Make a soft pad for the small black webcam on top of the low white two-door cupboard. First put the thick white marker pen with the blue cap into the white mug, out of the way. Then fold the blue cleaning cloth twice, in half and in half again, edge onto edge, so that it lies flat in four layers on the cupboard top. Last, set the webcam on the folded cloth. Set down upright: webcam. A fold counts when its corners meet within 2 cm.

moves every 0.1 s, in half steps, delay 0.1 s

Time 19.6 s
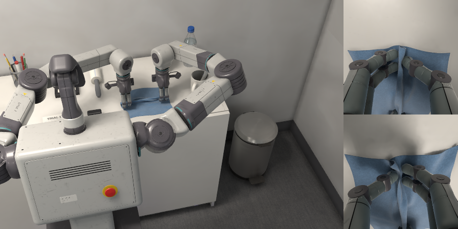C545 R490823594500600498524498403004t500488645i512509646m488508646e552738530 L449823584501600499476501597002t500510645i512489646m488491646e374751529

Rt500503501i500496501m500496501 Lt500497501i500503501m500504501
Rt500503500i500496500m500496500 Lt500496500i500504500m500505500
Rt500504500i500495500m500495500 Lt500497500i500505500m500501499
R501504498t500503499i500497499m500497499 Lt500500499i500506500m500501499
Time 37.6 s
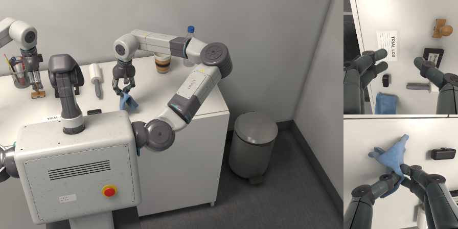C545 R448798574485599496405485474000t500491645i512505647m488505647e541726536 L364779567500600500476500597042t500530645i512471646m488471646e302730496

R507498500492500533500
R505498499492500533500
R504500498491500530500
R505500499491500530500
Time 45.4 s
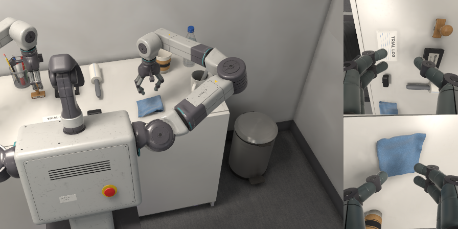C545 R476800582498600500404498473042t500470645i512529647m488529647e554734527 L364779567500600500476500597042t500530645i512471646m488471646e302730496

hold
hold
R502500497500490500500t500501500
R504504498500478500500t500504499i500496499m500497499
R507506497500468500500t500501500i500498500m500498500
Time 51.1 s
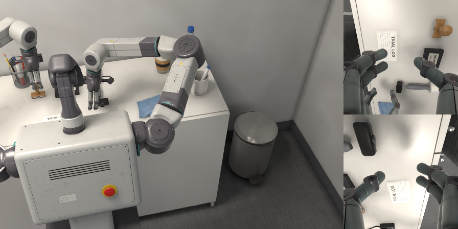C545 R416804565483598493524498403051t500466646i512534647m488533647e517728551 L364779567500600500476500597042t500530645i512471646m488471646e302731496

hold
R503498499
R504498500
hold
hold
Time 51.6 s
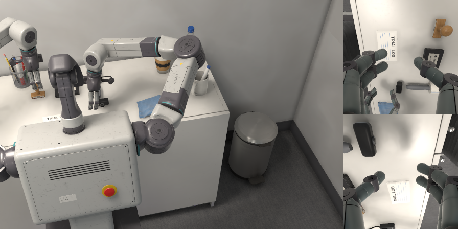C545 R416804565483598493524498403051t500466646i512534647m488533647e517728551 L364779567500600500476500597042t500530645i512471646m488471646e302731496

hold
R509504520501500498500t500505500i500495500m500495500
R518512544501502494500t500505499i500496499m500497499
R525516560502504492500t500502500i500498500m500498500
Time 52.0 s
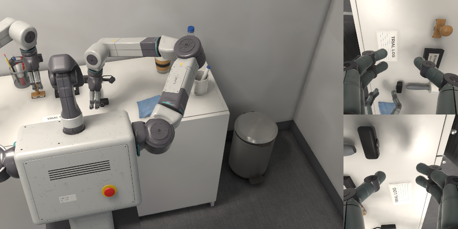C545 R418805568484599494524498403046t500468646i512532647m488531647e517728551 L364779567500600500476500597042t500530645i512471646m488471646e302731496

R525516562502504492500t500503500i500497500m500498500
R525516555501504494500t500508498i500493499m500493499e489518510
R519512542503502495500t500502500i500498500m500499500e493516507
R511506523t500498500i500501500
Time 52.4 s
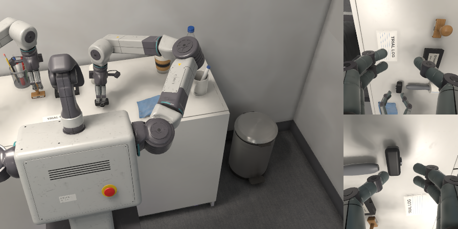C545 R423809581489599495521497402036t500474644i512526646m488527646e516730552 L364779567500600500476500597042t500530645i512471646m488471646e302731496

Rt500496501
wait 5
R499496497
hold
hold
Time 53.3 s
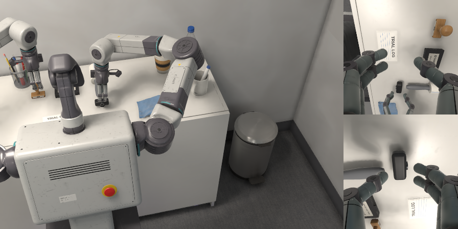C545 R424810583490599496521498402041t500471645i512528646m488529646e516731552 L364779567500600500476500597042t500530645i512471646m488471646e302730496

hold
R501510498
R501526498
R501536498
R501534498500498500500
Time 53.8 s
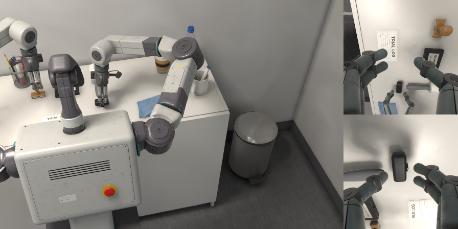C545 R424813583490599496521498402041t500471645i512528646m488529646e515732553 L364779567500600500476500597042t500530645i512471646m488471646e302730496

R501530498
R501522498
R501512498
hold
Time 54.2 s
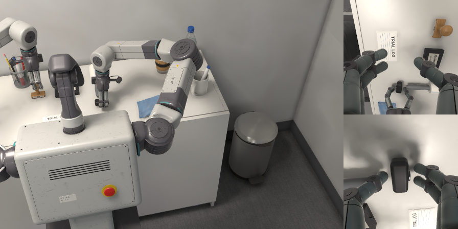C545 R424819583490599496522498402041t500471645i512528646m488529646e514734554 L364779567500600500476500597042t500530645i512471646m488471646e302730496

hold
hold
Rt500504500i500495500m500496500
R498498499
R497498501t500504500m500496500
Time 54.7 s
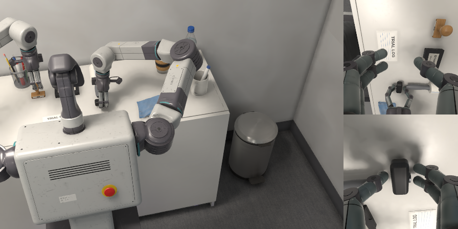C545 R424820583490599496522498402037t500472645i512526646m488527646e514734554 L364779567500600500476500597042t500530645i512471646m488471646e302730496

R496500500t500504500i500495500m500496500
Rt500504500i500495500m500496500
R499494497t500504500m500496500
R501480498t500504500i500495500m500496500e502506501
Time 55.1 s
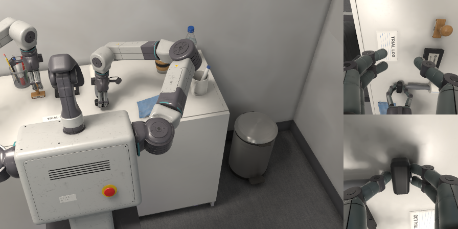C545 R423820583490599496522498402027t500477645i512521647m488522646e513734554 L364779567500600500476500597042t500530645i512471646m488471646e302730496

R502466497t500499500i500501500m500496500
R507448497t500501500i500499500m500501500
R517438499t500507498i500495498m500497499
R545448499t500514496i500490497m500493498
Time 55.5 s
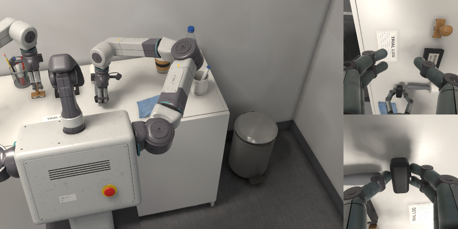C545 R424813583490599496522498402026t500477646i512521647m488521647e515733553 L364779567500600500476500597042t500530645i512471646m488471646e302730496

R575468499t500517494i500487496m500488496e561502476
R596484500t500515494i500487496m500488496e573512472
R605494501t500515494i500486496m500487496e577514465
R603496500e576516460
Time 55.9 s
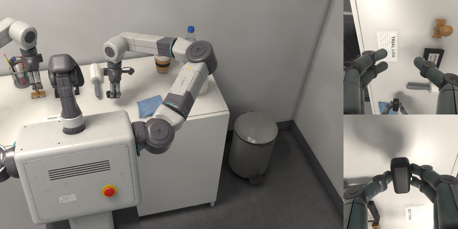C545 R440807583490599496522498402023t500480645i512520646m488520646e528731547 L364779567500600500476500597042t500530645i512471646m488471646e302731496

R603496500498500499500e571520457
R599496499e564522457
R599496499e561522453
R587496499e548522459
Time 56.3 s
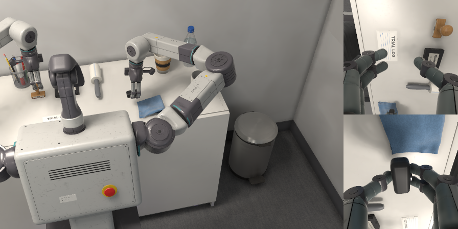C545 R462807584490599495522498402023t500480645i512519647m488520646e545735537 L364779567500600500476500597042t500530645i512471646m488471646e302731496

R575500499
R548512499
R523522497
R505516499
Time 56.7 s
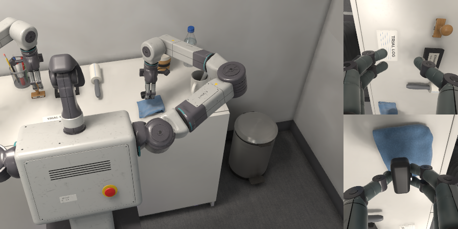C545 R475810584490599495522497402023t500480645i512519647m488520646e555740528 L364779567500600500476500597042t500530645i512471646m488471646e302730496

hold
hold
hold
R499514497
R499532497
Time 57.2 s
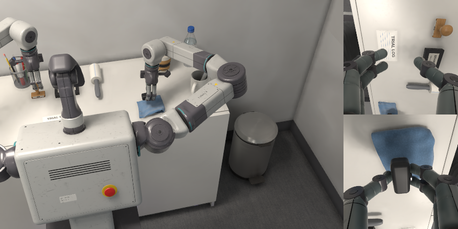C545 R476811584490599495522498402023t500480645i512519647m488520646e554740528 L364779567500600500476500597042t500530645i512471646m488471646e302730496

R499534497
R499522497
R498516499
R499514497
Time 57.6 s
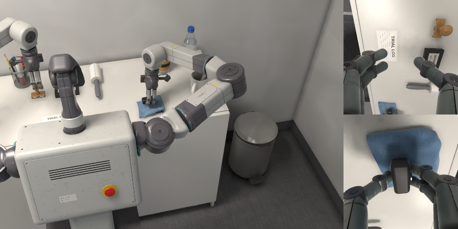C545 R476817584490599495522497402023t500480645i512519647m488520646e554741529 L364779567500600500476500597042t500530645i512471646m488471646e302731496

hold
R499500497
hold
hold
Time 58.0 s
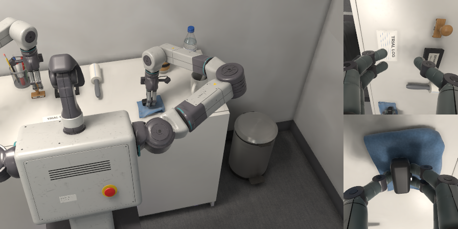C545 R476819584490599495522497402023t500480645i512519647m488520646e554742529 L364779567500600500476500597042t500530645i512471646m488471646e302730496

Rt500508497i500493498m500494498
Rt500499500i500499500m500499500
Ri500501500m500501500
Rt500499500i500502500m500502500
Rt500499500i500503500m500503500
Rt500498500i500503500m500503500
Rt500491500i500509500m500508500
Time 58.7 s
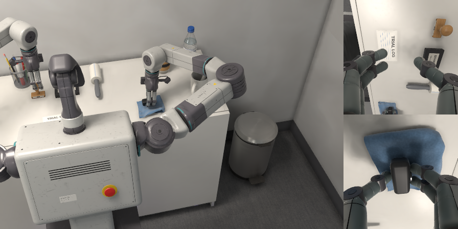C545 R476819584490599495522497402027t500477645i512522647m488522646e554742529 L364779567500600500476500597042t500530645i512471646m488471646e302731496

Rt500489500i500511500m500510500
hold
hold
hold
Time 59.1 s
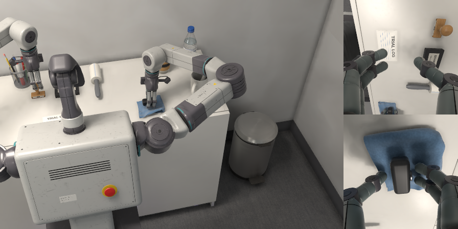C545 R475819584490599495522497402048t500467646i512532647m488532646e554742529 L364779567500600500476500597042t500530645i512471646m488471646e302730496

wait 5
R499496497
R499494497
R499488497
R499476497
R499462497
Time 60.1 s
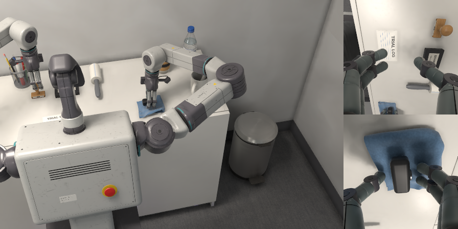C545 R476819584490599495522497402050t500466645i512533647m488533646e554742529 L364779567500600500476500597042t500530645i512471646m488471646e302731496

R499450497e497492501
R498438499e500492500
R498426499
R499422497
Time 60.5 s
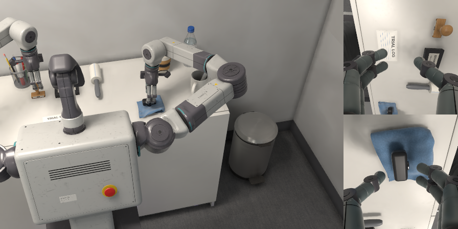C545 R475809584490599495522498402050t500466645i512533647m488533646e555740528 L364779567500600500476500597042t500530645i512471646m488471646e302731496

R499426497
R499438497
R499450497
R499466497
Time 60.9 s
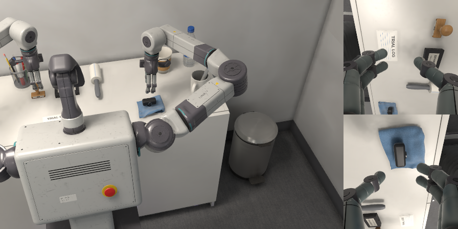C545 R476795584490599495522498402050t500466645i512533647m488533646e555736527 L364779567500600500476500597042t500530645i512471646m488471646e302731496

R499482497
hold
hold
hold
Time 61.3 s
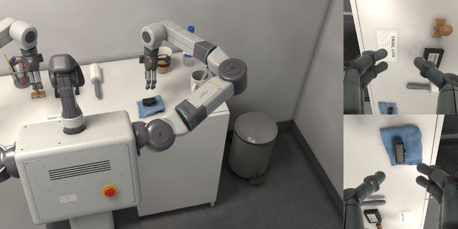C545 R476791584490599495522497402050t500466645i512533647m488533646e554735527 L364779567500600500476500597042t500530645i512471646m488471646e302731496

hold
hold
hold
hold
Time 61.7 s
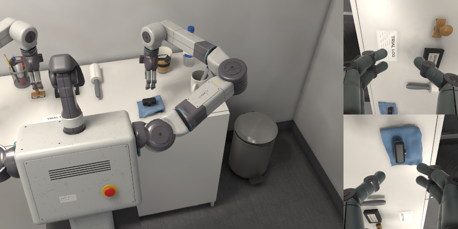C545 R476791584490599495522497402050t500466645i512533647m488533646e554735527 L364779567500600500476500597042t500530645i512471646m488471646e302731496

hold
hold
hold
hold
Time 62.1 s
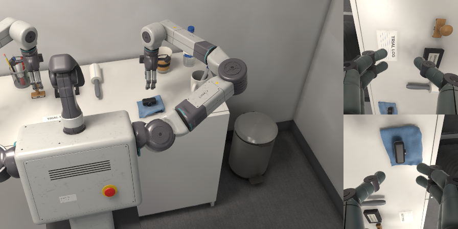C545 R476791584490599495522497402050t500466645i512533647m488533646e554735527 L364779567500600500476500597042t500530645i512471646m488471646e302731496

done
